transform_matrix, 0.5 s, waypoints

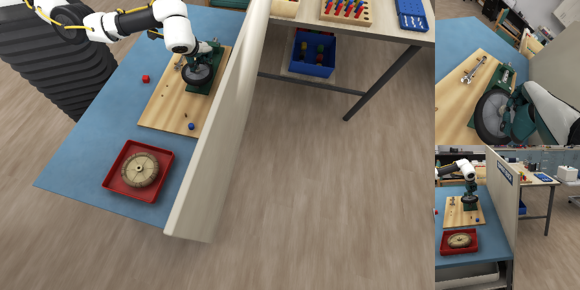R 558 -447 112, 0 0 -100, 63 78 -1, 3, tips 17 33 106, 18 59 108, 6 43 74, -10 40 66, -21 39 59. Base. Camera 465 -1047 647, 12 44 -89, 96 -29 -2
matrix: -0.777 0.629 -0.003 0.558 0.629 0.777 -0.005 -0.447 0.000 -0.006 -1.000 0.112; gripper: 0.003; thumb: 0.017 0.033 0.106; index: 0.018 0.059 0.108; middle: 0.006 0.043 0.074; ring: -0.010 0.040 0.066; little: -0.021 0.039 0.059
base: 0.000 0.000 0.000

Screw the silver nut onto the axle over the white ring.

matrix: -0.160 0.987 0.000 0.556 0.987 0.160 -0.002 -0.448 -0.002 0.000 -1.000 0.112; gripper: 0.000; thumb: 0.019 0.045 0.100; index: 0.021 0.047 0.101; middle: 0.006 0.043 0.069; ring: -0.010 0.040 0.061; little: -0.020 0.040 0.055
